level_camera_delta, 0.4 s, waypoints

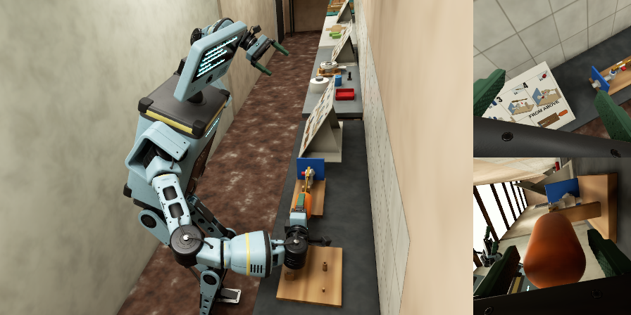R 123 777 965, 26 1 97, 2 100 -2, 84. L 113 428 1474, 72 56 -41, -67 43 -60, 110. Base. Camera 887, -6 50 86, 99 13 0

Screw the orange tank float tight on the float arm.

R495500482483500436500 L500500500 B500500500
